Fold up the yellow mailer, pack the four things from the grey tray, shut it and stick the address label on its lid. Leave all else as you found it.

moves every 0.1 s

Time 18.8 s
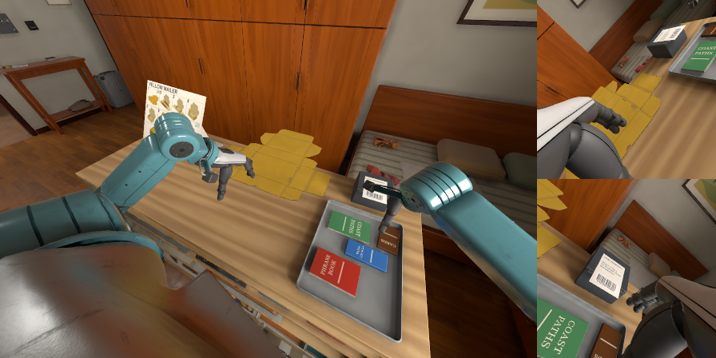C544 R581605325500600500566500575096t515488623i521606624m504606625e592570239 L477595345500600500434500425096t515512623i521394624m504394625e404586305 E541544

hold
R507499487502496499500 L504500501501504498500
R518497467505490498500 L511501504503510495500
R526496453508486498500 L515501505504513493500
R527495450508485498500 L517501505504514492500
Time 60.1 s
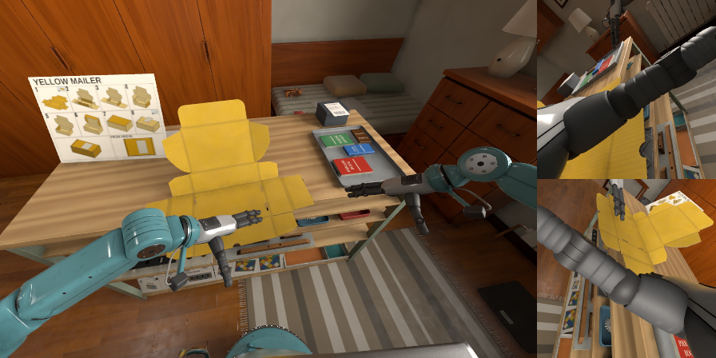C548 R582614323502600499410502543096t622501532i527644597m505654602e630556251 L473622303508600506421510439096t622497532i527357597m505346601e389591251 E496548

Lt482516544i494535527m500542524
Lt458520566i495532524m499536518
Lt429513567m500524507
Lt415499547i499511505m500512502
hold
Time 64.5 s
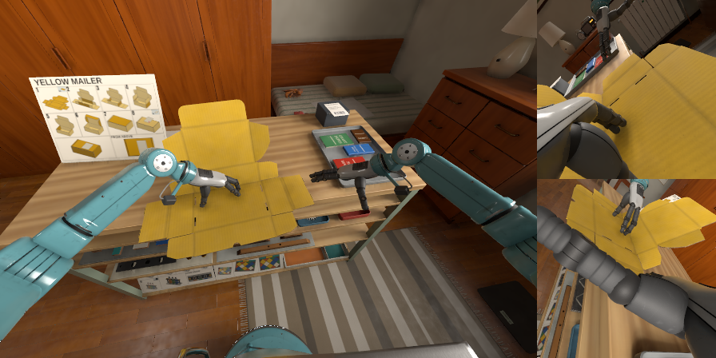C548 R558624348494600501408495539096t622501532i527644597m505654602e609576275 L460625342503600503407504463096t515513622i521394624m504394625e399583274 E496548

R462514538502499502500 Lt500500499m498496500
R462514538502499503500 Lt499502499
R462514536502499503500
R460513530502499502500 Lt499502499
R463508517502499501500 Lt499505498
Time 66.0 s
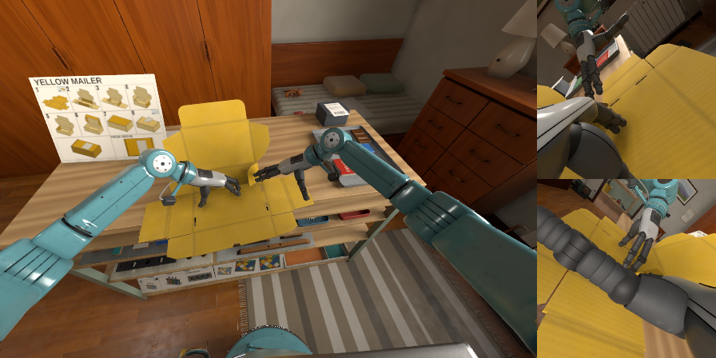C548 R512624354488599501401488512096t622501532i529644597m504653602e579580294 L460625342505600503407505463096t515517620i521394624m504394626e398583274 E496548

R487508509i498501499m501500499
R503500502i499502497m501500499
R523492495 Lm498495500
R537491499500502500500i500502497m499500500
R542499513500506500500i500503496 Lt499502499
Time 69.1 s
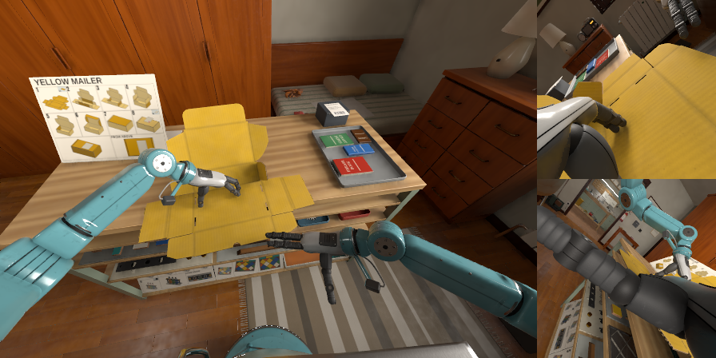C548 R520635297467594509409466523096t622501532i527645595m504653602e615588247 L460625342504600503407505464096t515517621i521394624m504391625e399583274 E496548

R489531486500501504500 Lt501490503
R493529497 Lt503490503m498502501
R495521501500500501500i500501499 L501512499t505490503m498503501
R494511506500499501500 Lt504490503m498504502
R492504512 Lt503489503
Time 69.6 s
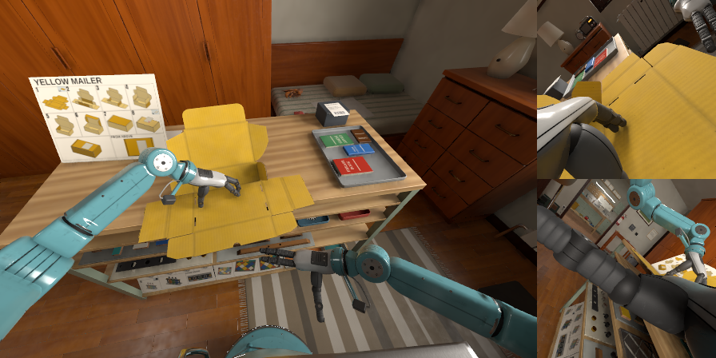C548 R516647294463592509411462523096t622501532i527645595m504653602e610593244 L460625342503600503407504464096t516515622i521394624m504391625e399583274 E496548

R488501518500500500500 Lt503488503m498505502
R486500520i500499501 Lt503487503
R490495514
R497490505500500499500i500499501 Lt503487503m498506501
R501481501500500498500i500499501m499501499 Lt503487503
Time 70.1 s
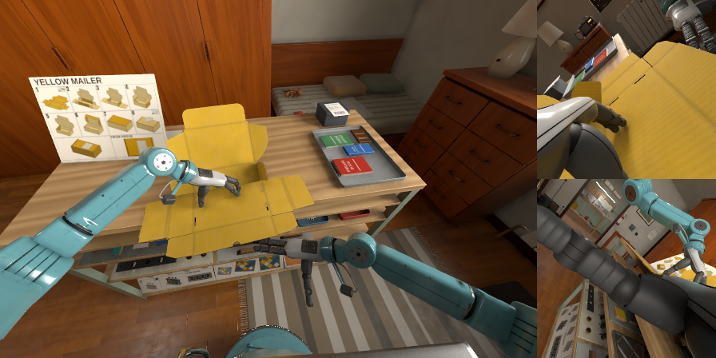C548 R511645300463593509410462523096t622501532i527645596m505652603e606596249 L460625342503600502407503464096t516513622i521394624m504391625e399582274 E496548

R501474502499500498500m499502497 L500512499t503487503
R500470507499500497500m498504494 Lm499507502
R498469512499500497500 Lt503486503
R496471517499501497500m497507490 Lt502485503m501508502
R495474522499501497500m496509488 Lt502485503m502509502
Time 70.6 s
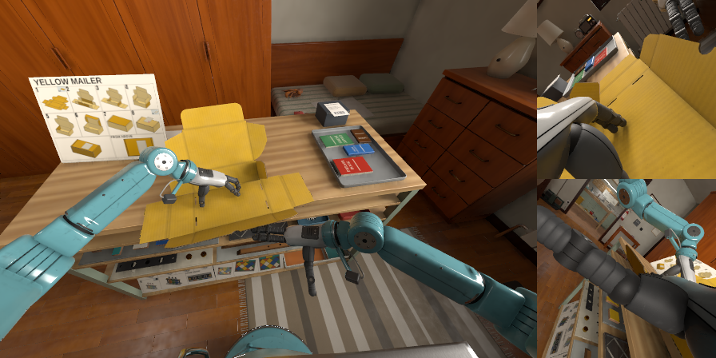C548 R511631303470595508408469524096t622501532i527644597m506652603e606593255 L460625342502600502407503463096t517512623i521394624m502391625e399582275 E496548

R494479526499500496500m495509489 Lm502510502
R493484529498500495500m494505495 Lt502486503m503511503
R493488531498501493500m493501499 Lt502488503
R494492532497501490500m493499502 Lt501489502m503512502
R495500530497501489500m493497504 L500512497t501491502m503512502
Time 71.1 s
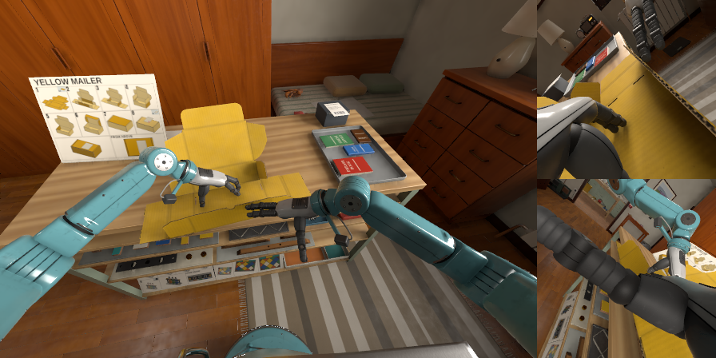C548 R509623317482598505405482524096t622501532i527644597m504655600e598592271 L460625342502600502407503463096t517512623i521394624m503391625e399582275 E496548

R496508526497501491500m493495505 Lt501492501m503512502
R498510518498502494500m494494506 Lt501493501m502512502
R499509511499502496500m495497503 Lt500494500m502513502
R501506505m497495504
R501504501m496495505 Lt501495500
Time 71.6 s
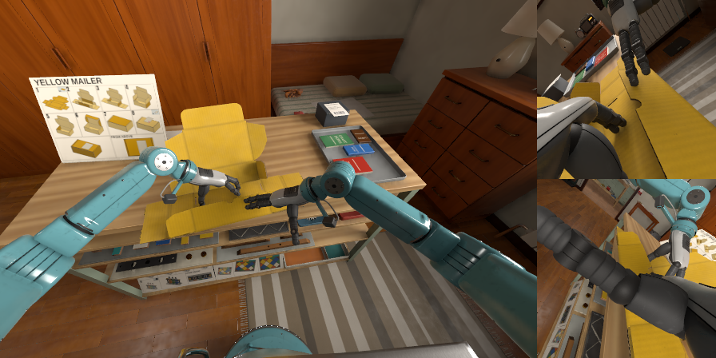C548 R507625325490599503403490524096t622501532i527644597m505655600e592591277 L460625343502600502407503463096t517511622i521394624m504393625e399582275 E496548

R502499495499502501500m496493507 Lm502512502
R504495487499502503500m496492509 Lt501495501
R505496481500501506500m497492509
R504499479501501508500m499495506
R504503479502501509500m501500500 Lt500494501
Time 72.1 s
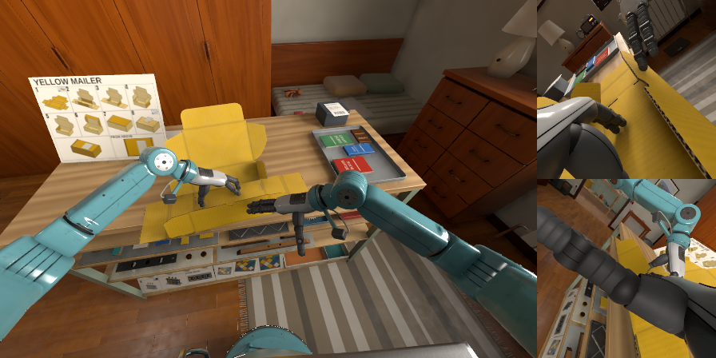C548 R509623317481598505405481525096t622501532i527644597m502648608e598592270 L460625342503600502407503463096t517513622i521394624m504394625e399582274 E496548

R504507479502500508500m502506493
R504509480501500506500m504511487
R505510481500500504500m504512485 Lm502510502
R515507486m500503496 Lt499494501
R529502491499500498500m498496504
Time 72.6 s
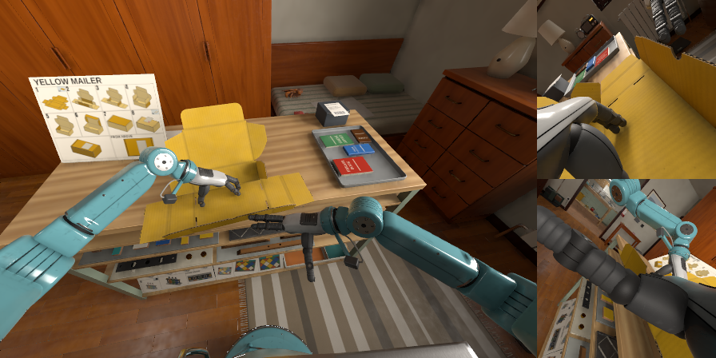C548 R512626307472596507407471524096t622501532i527644597m507659595e606592258 L460625342503600502407503463096t517512622i521394624m504394625e399582274 E496548

R541497496498500495500m498495507
R546495500498500494500m499497504 Lm501510502
R532497501499500496500
R512499501
Lt499495501
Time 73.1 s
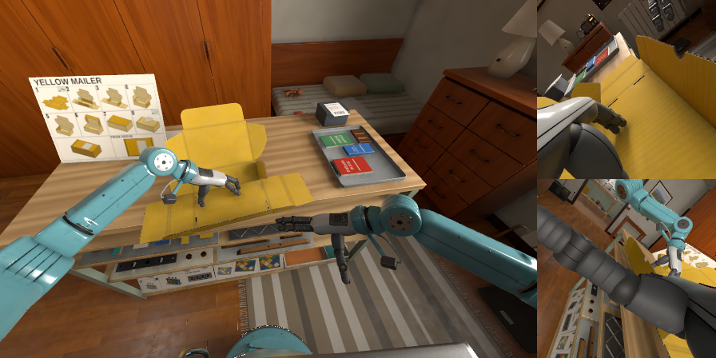C548 R529625306478597506406477525096t622501532i527644597m505653602e618581254 L460625342503600502407503463096t517512622i521394624m504394625e399582274 E496548

hold
Lt498495501
hold
Lt498494501
Lm502509502
R500501501
R508500502499499499500
R527498503499499498500
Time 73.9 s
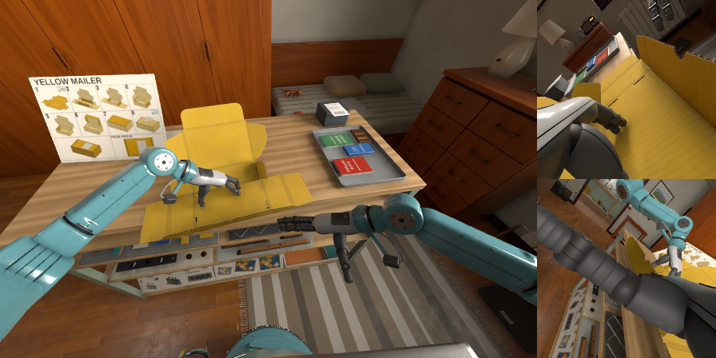C548 R532624306479598505405478524096t622501532i527644597m505653602e618580254 L460625342503600502407503463096t517512622i521394624m504394626e399582274 E496548

R541496506500498498500
R542499509499498498500 Lt497494501m501509501
R528506515499498497500
R503519524499499496500 Lm502508501
R484523531499499496500
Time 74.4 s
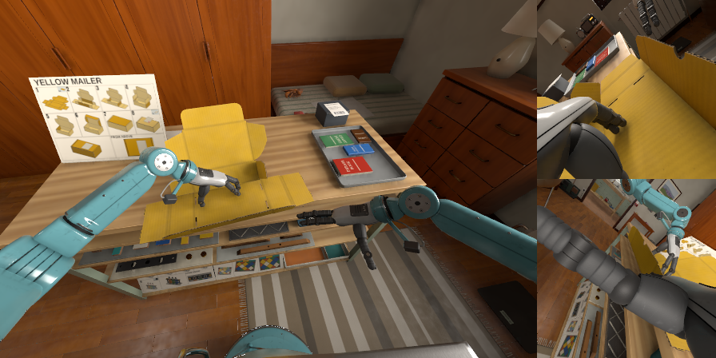C548 R544629314484599503404483522096t622501532i527644597m505653602e622575253 L460625342502600502407503462096t516512622i521394624m504394625e399582274 E496548

R481511532499499497500
R486497530500497498500
R487490528500496498500 Lt497494501
R484487527500495498500
R480486525500493497500m498501499
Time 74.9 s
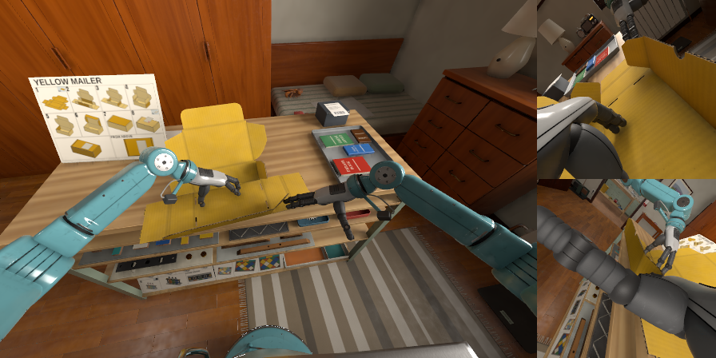C548 R536626328487599501402487514096t622501532i527644597m505652603e609582268 L460625342502600502407503462096t516512622i521394624m504394625e399582274 E496548

R478486521500491495500m498502498
R477484517500489492500m497503496 Lt496494501
R476484514500487489500m498504495 Lm501508502
R474486512500487488500m499504494
R474489509501488487500m501503496 Lm502507502
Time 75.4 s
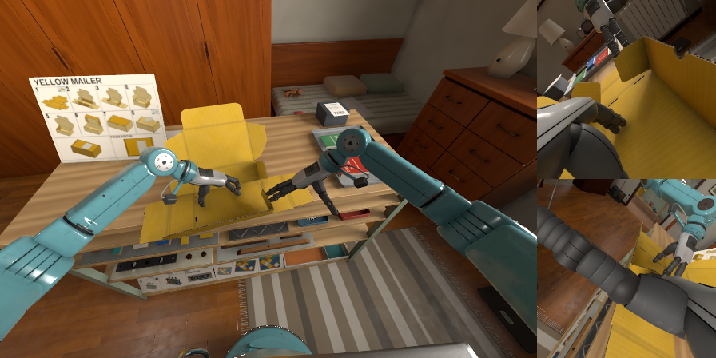C548 R525618336505600500400505492096t622501532i526643597m502655599e594579287 L460625342502600502407503462096t516512622i521394624m504394625e399582274 E496548

R477491505502488486500m503501498
R480493499502490487500m503498503
R485496492502493489500i501501499m501497504
R491499490501496493500 Lt496494501
R499502497500500499500i502501498
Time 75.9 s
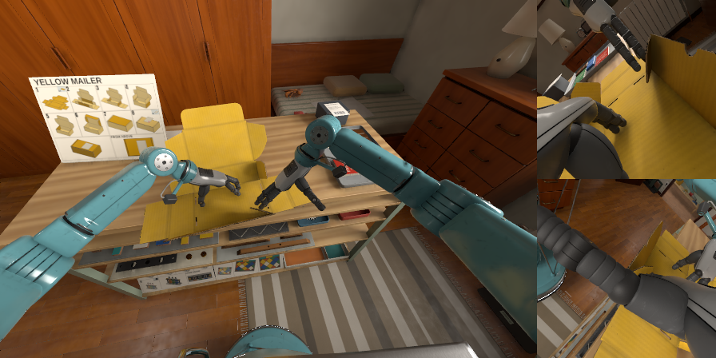C548 R518615334523597505405524480096t622501532i526644597m505654601e582574296 L460625342502600502407503462096t516512622i521394624m504394625e399582274 E496548

R508503505499504505500i502501498
R517505509498507510500i502501498 Lt495494501
R524507507498509514500i501500500
R528509502498511515500i500499502
R530512495499512514500i499498502
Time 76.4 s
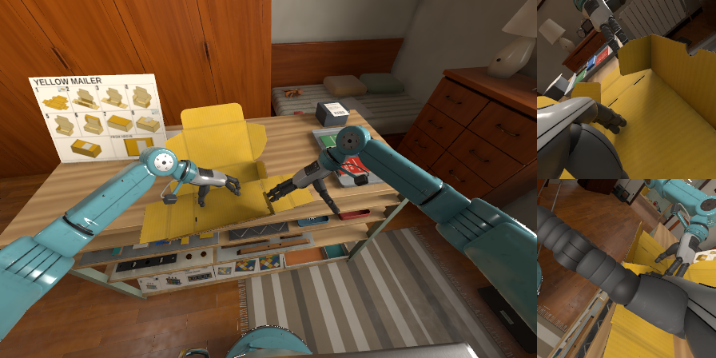C548 R528618336502600500400502495096t622501532i528644596m505653602e593578288 L460625342503600502408503462096t516512622i521394624m504394625e399582274 E496548

R531516489499513512500 Lm501506502
R527516487499512509500i499500500
R514509493500507505500
R503503499 Lm502506502
hold
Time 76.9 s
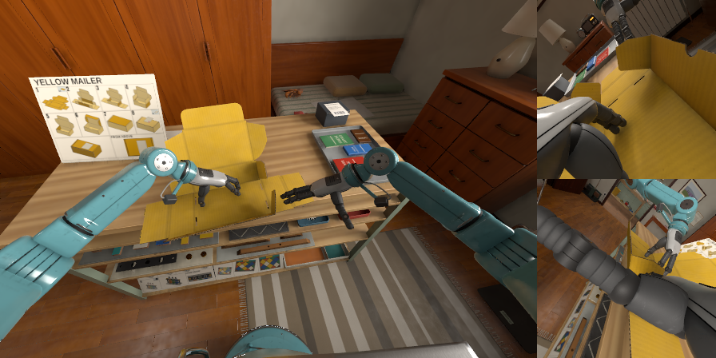C548 R536623331491600501401491508096t622501532i527644596m505653602e605582274 L460625342503600502407503462096t515512622i521394624m504394626e399582274 E496548

hold
R500501501
Lm502506501
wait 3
R510495507499508498500
R519489513499515496500 Lm502505501
R515489518499518495500
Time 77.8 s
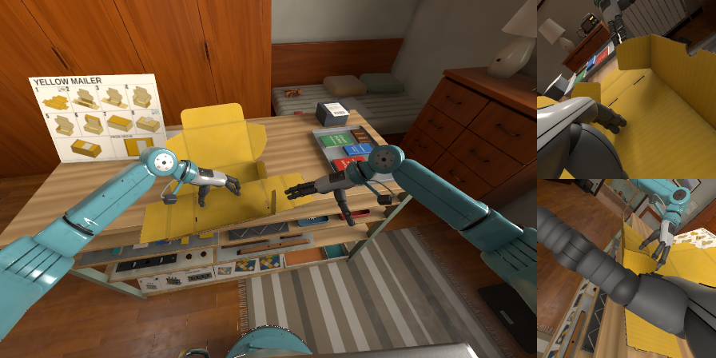C548 R540621334494600501402494519096t622501532i527644596m505653602e607580274 L460625342502600502408503462096t515512622i521394624m504394625e399582274 E496548

R505493521498518495500 Lt495494501
R496497525498518494500
R492500527497518493500
R490503526497518494500 Lm503505502
R488507525498518495500
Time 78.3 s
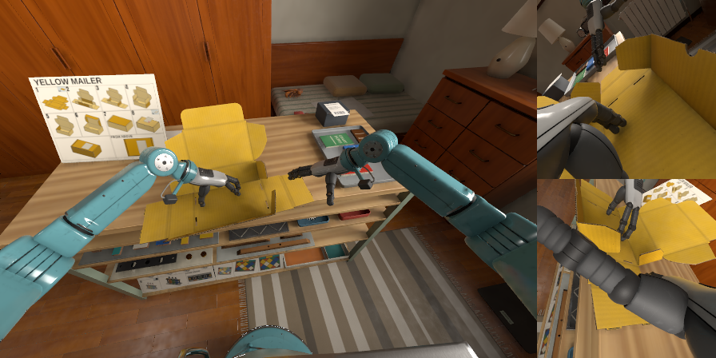C548 R540619346504600496414506550096t622501532i527644596m505653602e601579281 L460625342502600502408503462096t515512622i521394624m504394625e399582274 E496548

R486513521498518495500
R485518517498517496500
R489520511498512497500
R495518505499506499500
R499516501500502500500e500503498
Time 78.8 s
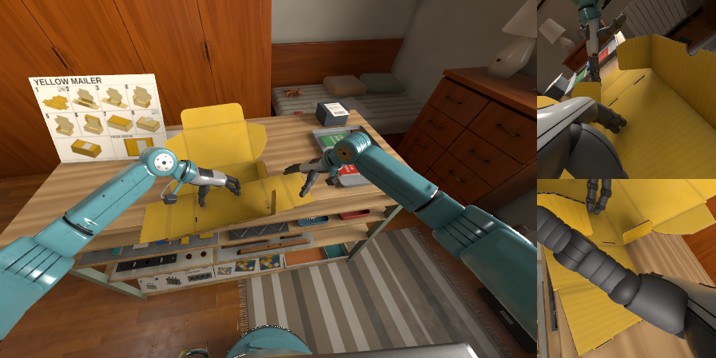C548 R534627353509599490429513570096t622501532i527644596m505653602e592582286 L460625342502600502408503462096t516511622i521394624m504394625e399582274 E496548

R501515498 L499512498m502505501
R501511497 L499510498
R501508496m499496505 L499509498
R501506495i500498503m499493509 L499507498
R501506494498500498500i501497504m499491511 L499506498
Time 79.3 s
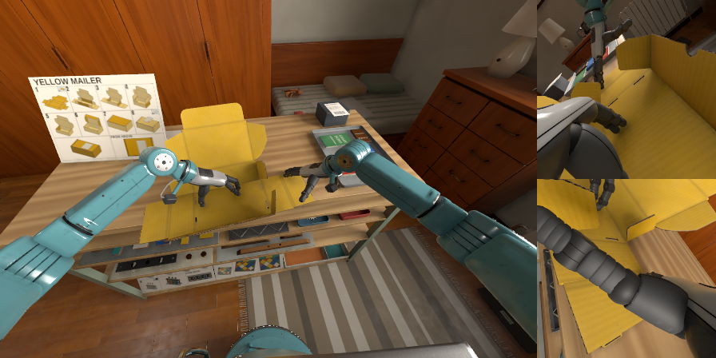C548 R535630352507600493430510571096t622501532i526645595m503657598e594582284 L460625342502600502408503462096t515511622i521394624m504394625e399582274 E496548

R502505492497501498500i501495505m500488513 L499505498499503501500
R502506490497502498500i502497504m502489513 L500505499499504501500
R503506488497503497500i502498502m504490511 L500505499499505501500m501504501
R503507488497503497500i501499500m506492508 L500505499499505500500t499497500
R503506488496503498500i501505494m507496505 L499506499499504500500
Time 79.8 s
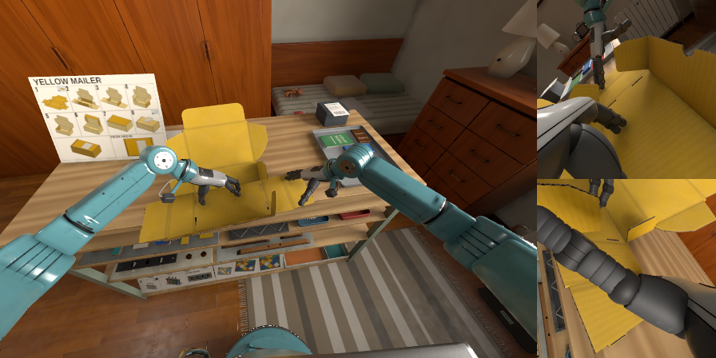C548 R535629348506600494433509574096t622501532i528642599m504654601e597583281 L460624342502600502406503467096t512509622i521394624m506396626e399582275 E496548

R503507488496502498500i499505494m507497502 L499506499499504501500t501498501m500502501
R502506489497502497500i497505494m506497503 L500506499499504501500t501498501m499501501
R501505489497502497500i497505493m505501498 L500506499499503501500t501498501
R501506491497501498500i499501498m502505493 L499506499499502501500t502497501m499500501
Ri501498502m500505493
